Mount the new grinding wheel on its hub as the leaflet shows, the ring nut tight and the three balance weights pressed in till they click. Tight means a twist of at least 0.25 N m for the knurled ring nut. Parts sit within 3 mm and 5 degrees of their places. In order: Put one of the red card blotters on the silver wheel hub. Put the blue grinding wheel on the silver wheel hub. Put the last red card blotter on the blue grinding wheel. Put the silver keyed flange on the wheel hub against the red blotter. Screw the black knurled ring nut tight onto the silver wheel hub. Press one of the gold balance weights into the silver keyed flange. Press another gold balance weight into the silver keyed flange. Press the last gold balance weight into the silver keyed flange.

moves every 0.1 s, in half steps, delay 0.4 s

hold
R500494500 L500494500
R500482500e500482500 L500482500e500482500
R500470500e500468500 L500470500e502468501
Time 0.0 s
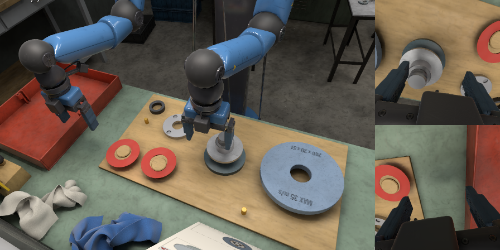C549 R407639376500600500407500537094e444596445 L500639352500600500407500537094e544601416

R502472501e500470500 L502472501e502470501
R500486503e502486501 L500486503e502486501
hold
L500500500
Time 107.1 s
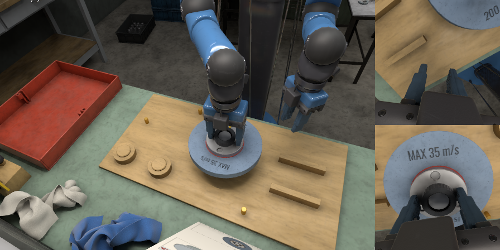C549 R511643356500600501404500528065e498591435 L556642365489599496463500593036e588606439

R500500500500396500500
R500500500498396499500
R500498500498402499482
R500498500500440500500
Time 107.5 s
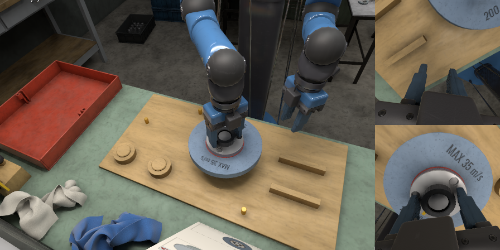C549 R511643356500600501414500450065e498591435 L556642365489599496463500593036e588606439

R500500500500480500500
hold
R498500499499500502500
hold
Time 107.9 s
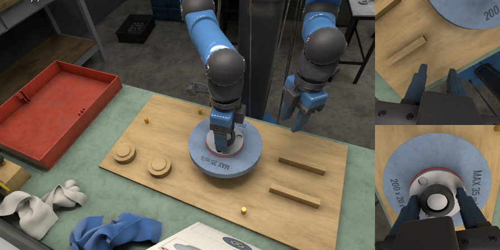C549 R511642356500600500470500405064e498591435 L556642365489599496463500593036e588606439

R498500499499508502500
R498500499499544502500
R498500499499584502500
R498500499499600502500
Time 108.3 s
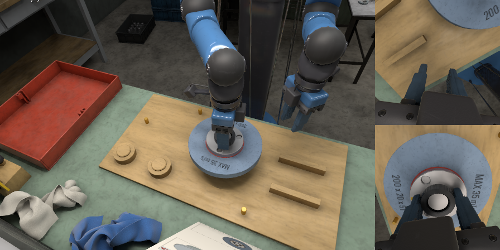C549 R511642356500600501474501404055e498591435 L556642365489599496463500593036e588606439

R498502499499602502500
R500502500499602502500
R501502498499600502500
R501502498500600500500
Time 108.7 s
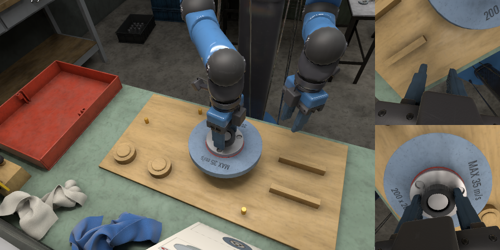C549 R511642356500600500435501424055e498591435 L556642365489599496463500593036e588606439

R502502501500602500500
R502502501502602501500
R503502500502602501500
R503502500500602500500
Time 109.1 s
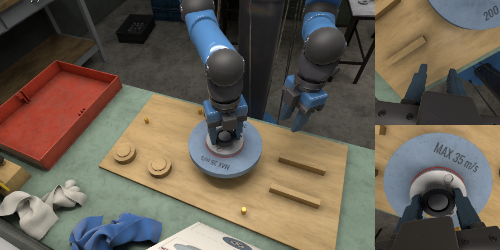C549 R511643356501600500400501492055e498591435 L555642365489599496463500593036e588606439

R504502501500602500500
R504502501500602500500
R504500498500598500500
R502500497500562500500
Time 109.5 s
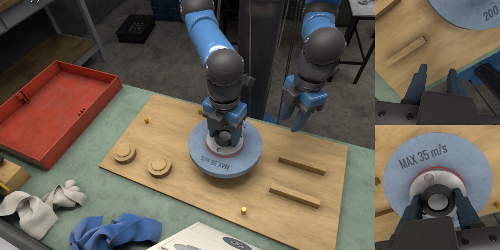C549 R510643356501600500424500565055e498591435 L555642365489599496463500593036e588606439

R502500497500522500500
hold
hold
R502498497500506500514
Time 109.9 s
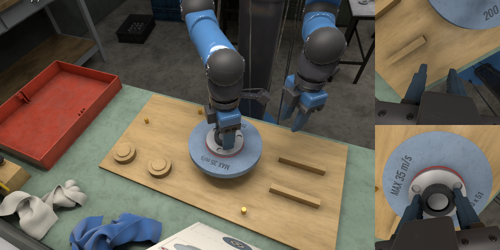C549 R511643357500600500483500599054e498592435 L555642365489599496463500593036e588606439

R502498497500504500512
hold
hold
R500498500 L498498496500498500504
R502482501 L486496482500486500500
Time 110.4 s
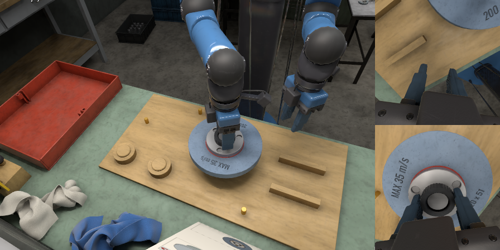C549 R511643357500600500487500599055e498592435 L555642365489599496463500593036e588606439

R499462502500500500474 L471492462500474497500
R490454507500490500500 L455490440501460496500
R475456514498476499500 L442490423504448495500
R452478532501456498500 L436492414505444496500
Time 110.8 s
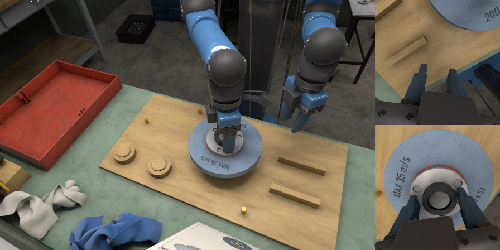C549 R511642356500600500488500599067e498591435 L555642364489599496461500592036e588606439

R431496544502436501500 L436494412505442496500
R423502548499428502500 L438498416502442497500
R424502551496426502500 L441502418502444497500
R424504551493426503500 L443520422504446498500
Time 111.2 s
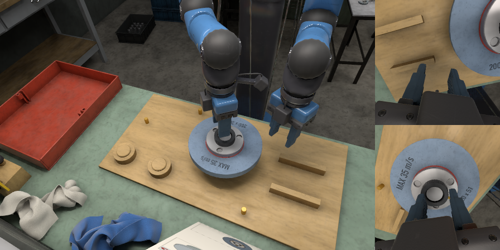C549 R507633359500600499475501597041e497592436 L544641349494600495433500574040e582605425

R424508551495428504500 L446538424503448500500
R428518549503432502500 L454550434503456500500
R433526548509436501500 L459556444502462501500
R434534546508436503500 L469552458502470501500
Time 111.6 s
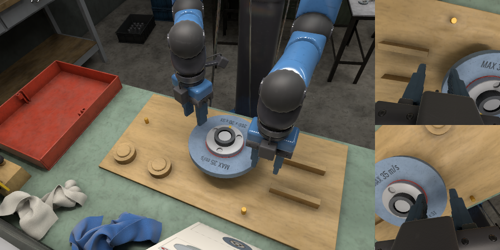C549 R490633369500600497428502569041e491598446 L531641330499600497408500538040e570598404

R432542547503434502500 L478540472502480501500
R432546547502434501500 L489522485499488502500
R433548548502436501500 L496508495
R434548546499436502500
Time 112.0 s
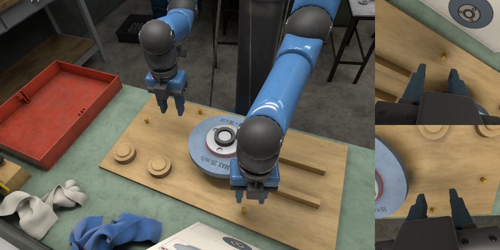C549 R474638380501600499403501524041e486602456 L521653316501600500400501506040e560586387

R435546542499438502500
R448538534502450501500
R465526521500466500500
R482514512499480502500
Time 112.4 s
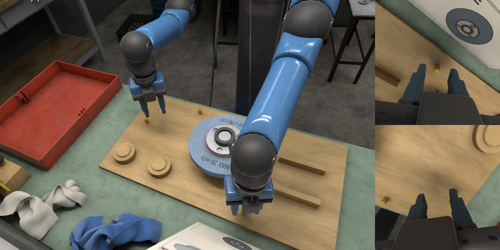C549 R458648390500600500403500474041e484604464 L519657313500600500400500498040e556579381

hold
hold
hold
R500500500
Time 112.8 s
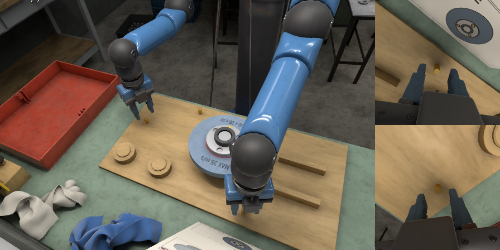C549 R448656397501600500417501444041e483605468 L519657313500600500400500498040e556580381

R500504500
R500516500
R502526501
R502526501
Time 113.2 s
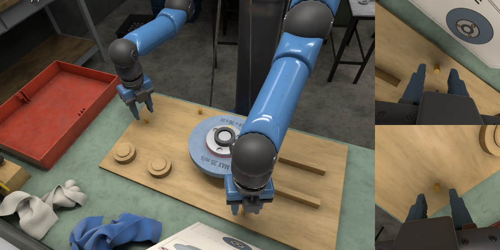C549 R448656397500600500418500443041e483605469 L519657313500600500400500498040e556580381

R502522501
R500520500
R500518500
hold
